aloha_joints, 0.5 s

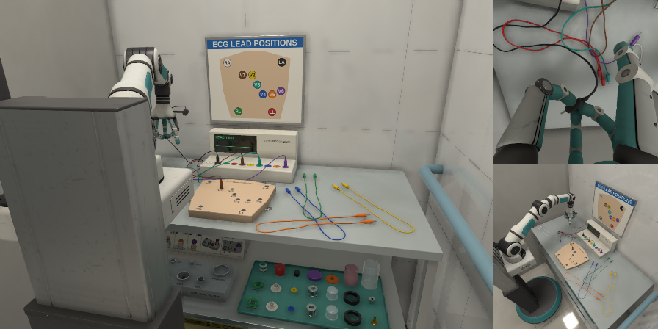R joints -19 62 45 4 80 -113, 715 249 166, -14 2 -99, -66 74 11, 9, tips 0 -12 131, 91 -30 145, 7 10 131, -8 11 131, -89 -29 146. Torso joints 753. Base. Camera -583 -429 570, 91 22 -35, 23 -97 -3
[-0.340, 1.090, 0.780, 0.064, 1.397, -1.979, 0.06, 0.000, -0.012, 0.131, 0.091, -0.030, 0.145, 0.007, 0.010, 0.131, -0.008, 0.011, 0.131, -0.089, -0.029, 0.146, 0.753, 0.000, 0.000, 0.000]

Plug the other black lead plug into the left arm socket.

[-0.320, 0.989, 0.961, 0.082, 1.227, -1.367, 0.00, 0.000, -0.002, 0.123, 0.091, -0.030, 0.145, 0.004, 0.002, 0.125, -0.004, 0.003, 0.125, -0.089, -0.029, 0.146, 0.753, 0.000, 0.000, 0.000]
